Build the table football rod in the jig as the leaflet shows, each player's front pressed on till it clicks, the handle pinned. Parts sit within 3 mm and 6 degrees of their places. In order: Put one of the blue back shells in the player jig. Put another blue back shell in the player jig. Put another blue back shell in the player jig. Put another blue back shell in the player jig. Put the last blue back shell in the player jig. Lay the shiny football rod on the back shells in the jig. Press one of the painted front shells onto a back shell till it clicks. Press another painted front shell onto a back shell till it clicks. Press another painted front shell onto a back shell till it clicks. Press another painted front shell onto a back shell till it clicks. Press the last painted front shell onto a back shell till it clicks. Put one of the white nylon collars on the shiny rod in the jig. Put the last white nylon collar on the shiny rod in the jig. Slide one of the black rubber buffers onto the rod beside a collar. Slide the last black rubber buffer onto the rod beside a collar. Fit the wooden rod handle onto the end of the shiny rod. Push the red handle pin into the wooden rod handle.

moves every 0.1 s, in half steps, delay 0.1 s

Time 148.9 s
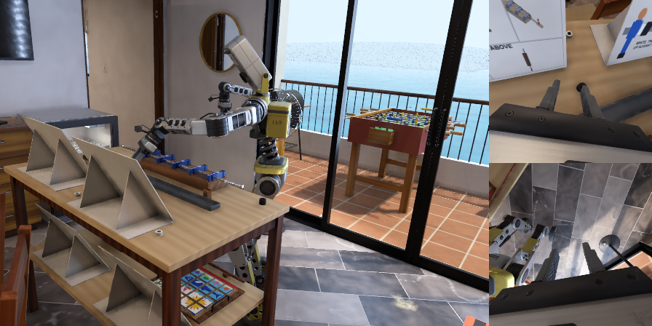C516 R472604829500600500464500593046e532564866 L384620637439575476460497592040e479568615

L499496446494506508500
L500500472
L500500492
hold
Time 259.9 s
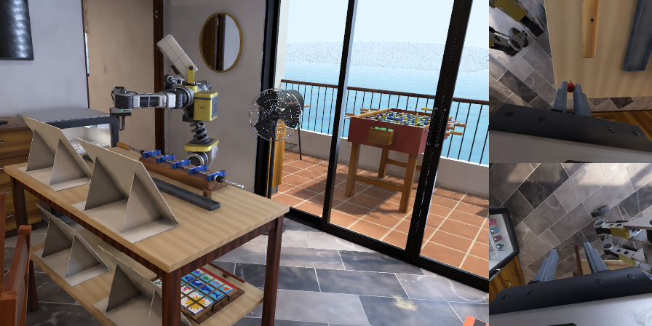C516 R369604919500600500591500458050e429565957 L326615787500600500418500443013e353563720

R498500498 L498502496 B500500545
L500502496 B500500557
B501500561
R498500500 B501500559
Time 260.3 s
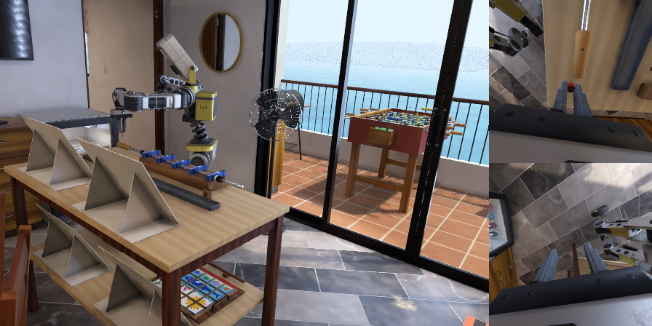C516 R356604910500600500596500471050e413565956 L333615772500600500427500432013e366563712

B500500550
R500500500 B500500534
B500500515
R502500504 L498498502
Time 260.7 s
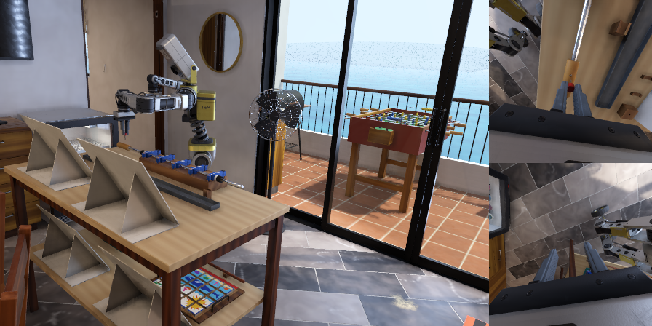C516 R346604900500600500599500484050e393565952 L340615760500600500436500423013e385563704

hold
R502500500
hold
hold
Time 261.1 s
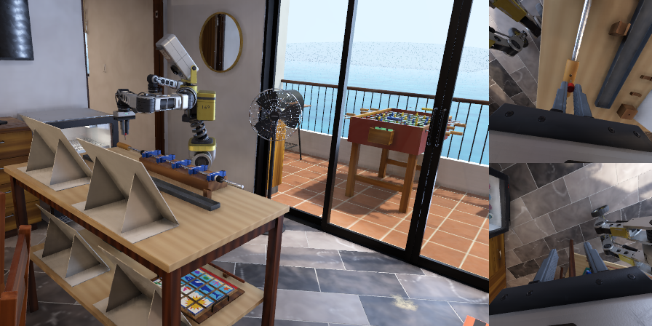C516 R346604900500600500599500484050e394565952 L340615761500600500436500423013e384563704

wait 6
L502516500
L504532498
L502532498
L500522500
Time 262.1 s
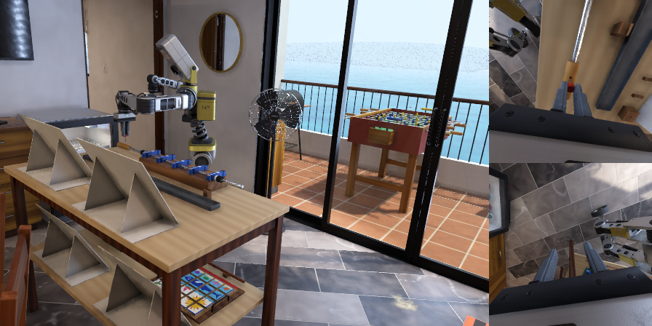C516 R346604900500600500599500484050e394565952 L340618761500600499436500423013e384564704

L500512500
hold
hold
hold
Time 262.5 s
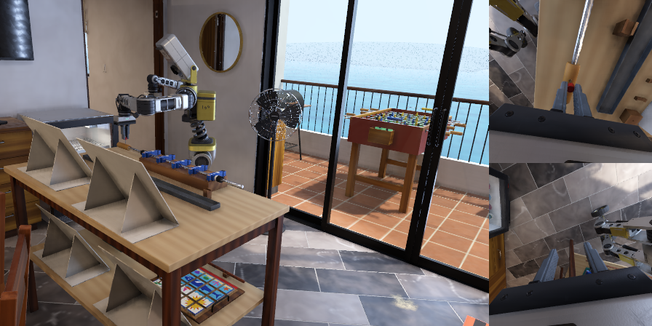C516 R346604900500600500599500484050e394565952 L340622760500600500436500423013e385566704

L500508502
L500516500
L500514500
hold
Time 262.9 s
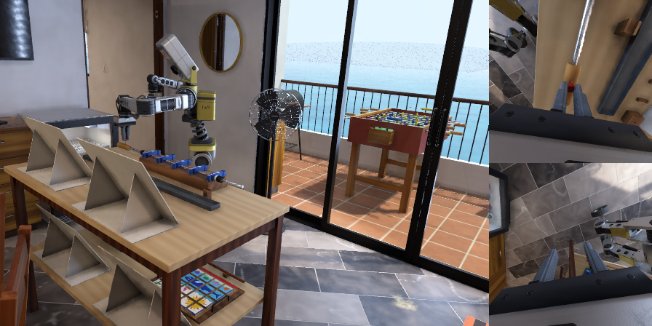C516 R346604900500600500599500484050e394565952 L340624760500600499436500423013e384566704

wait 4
L498498500
hold
hold
hold
